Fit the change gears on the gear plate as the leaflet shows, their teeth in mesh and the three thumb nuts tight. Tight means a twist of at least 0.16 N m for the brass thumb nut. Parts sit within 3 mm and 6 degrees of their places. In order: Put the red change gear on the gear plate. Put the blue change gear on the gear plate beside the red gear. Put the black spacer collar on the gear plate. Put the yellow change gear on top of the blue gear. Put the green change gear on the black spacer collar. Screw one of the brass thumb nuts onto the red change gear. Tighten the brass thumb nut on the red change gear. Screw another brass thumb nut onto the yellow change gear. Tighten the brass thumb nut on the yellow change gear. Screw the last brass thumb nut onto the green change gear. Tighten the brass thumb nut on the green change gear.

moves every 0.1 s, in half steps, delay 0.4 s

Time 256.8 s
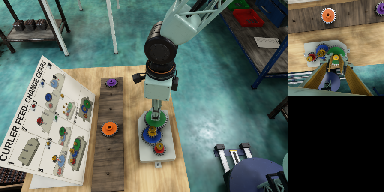C551 R512656357501600498527502596025e583478339

R500500500500572500500
R500500500500572500500
R500500500500572500500
R500500500500572500500
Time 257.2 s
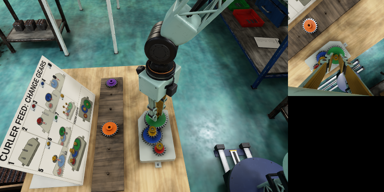C551 R512656357500600498573502568025e583477339

R500500500500572500500
R500500500500572500500
R500498500500572500500
R500498500500574500500
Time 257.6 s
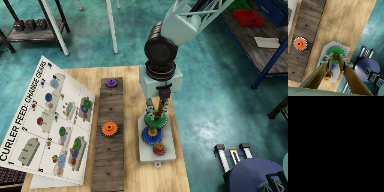C551 R512656357499600498596502526025e583477339

R500498500500574500500
R500500500499574502500
R500500500499572502500
R500500500500558500500
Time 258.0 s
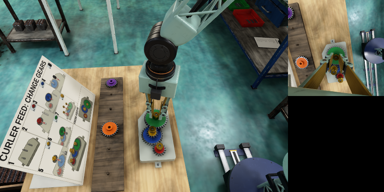C551 R513656358498600499594502466024e583478339

R500500500500542500500
R500500500500524500500
hold
hold
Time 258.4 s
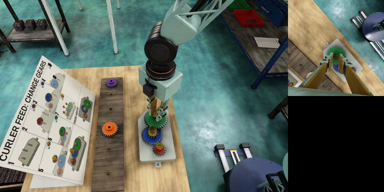C551 R513656358497600500563502422025e583477339

R500500500500502500500
hold
hold
hold
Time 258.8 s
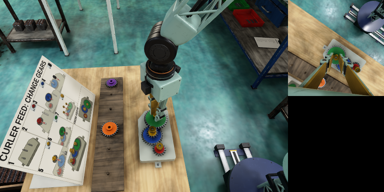C551 R513656358498600501547502412025e583477339

hold
R500500500500508500500
R500500500500514500500
R500500500500520500500
R500500500500526500500
R500500500500528500500
R500500500500528500500
R500500500500528500500
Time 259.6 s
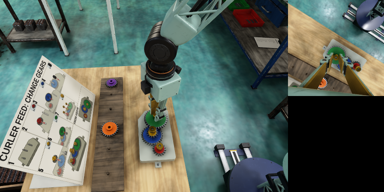C551 R513656358498600501543502410025e583477339

R500500500500526500500
R500500500500526500500
R500500500500528500500
R500500500500524500500
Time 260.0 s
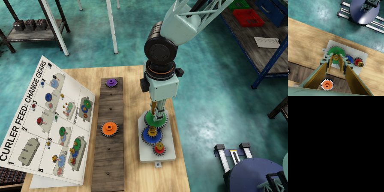C551 R513656358498600501525502403025e583478339

R500500500500518500500
hold
hold
hold
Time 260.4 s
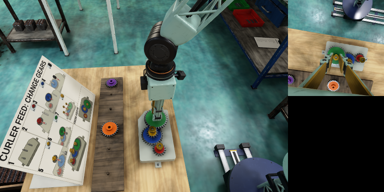C551 R513656358498600501504502400025e583478339

hold
hold
hold
hold
R500500500500502500520
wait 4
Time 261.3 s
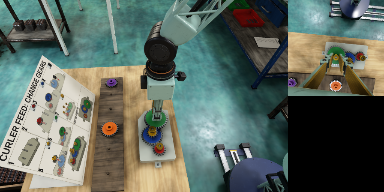C551 R513656358498600502499502400025e583478339

hold
hold
hold
R500492500500500500535
